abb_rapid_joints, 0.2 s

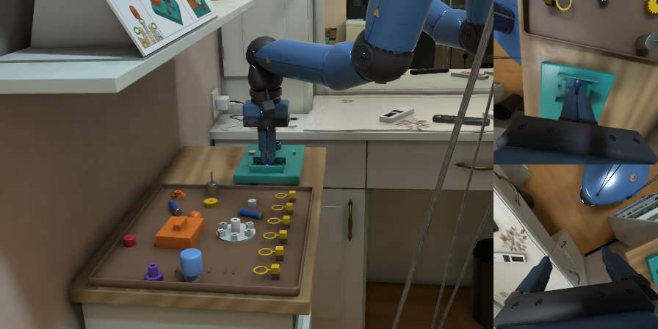R joints 35 -6 118 0 -112 -35, 333 -390 157, 0 0 -100, 0 100 0, 94. L joints -25 13 77 0 -90 -45, 471 33 53, 0 0 -100, 94 33 0, 6. Torso joints 845. Base. Camera -92 1110 481, 47 -81 -34, -87 -48 -5
T_ROB_R: MoveAbsJ [34.6,-5.8,117.9,0.0,-112.1,-34.6], vmax, fine, tool0;
T_ROB_R: g_MoveTo 94.0;
T_ROB_L: MoveAbsJ [-25.2,12.6,77.2,-0.2,-89.8,-45.3], vmax, fine, tool0;
T_ROB_L: g_MoveTo 5.7;
Set_torso [845.2];
Set_base [0.0,0.0,0.0];

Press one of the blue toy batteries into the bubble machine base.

T_ROB_R: MoveAbsJ [34.6,-5.7,117.9,0.0,-112.2,-34.6], vmax, fine, tool0;
T_ROB_L: MoveAbsJ [-25.1,12.4,78.4,-0.1,-90.8,-45.4], vmax, fine, tool0;
T_ROB_L: g_MoveTo 7.7;
Set_base [0.2,-0.2,0.0];
